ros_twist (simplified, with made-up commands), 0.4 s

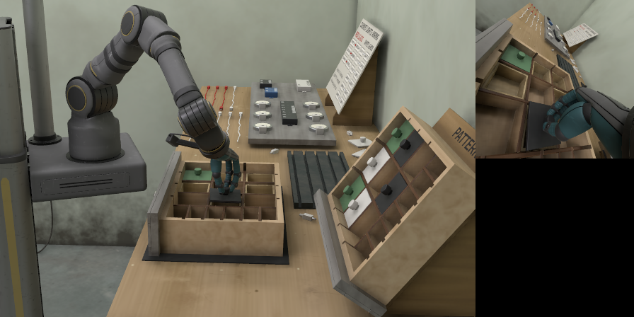R 304 -353 83, 2 1 -100, 81 59 3, 9, tips 13 27 104, 18 50 105, 4 49 106. Base. Camera -85 -1601 593, 30 90 -32, 95 -31 1

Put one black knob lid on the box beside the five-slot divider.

twist: {linear: {x: 0.002, y: 0.000, z: -0.004}, angular: {x: -0.06, y: -0.11, z: -0.17}}
gripper: {position: 0.000}
thumb: {thumb_x: 0.000, thumb_y: 0.000, thumb_z: 0.000}
index: {index_x: 0.000, index_y: 0.000, index_z: 0.000}
middle: {middle_x: 0.000, middle_y: 0.000, middle_z: 0.000}
cmd_vel: {linear: {x: 0.000, y: 0.000}, angular: {z: 0.000}}
